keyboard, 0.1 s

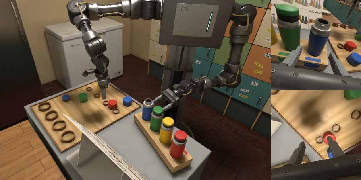R -164 622 850, 1 100 0, -30 0 95, 61. L 150 670 806, -82 37 -43, -46 0 89, 75. Base. Camera 1550, 2 57 82, 100 -3 0

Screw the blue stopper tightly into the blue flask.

R> a20 f6 w10 q7
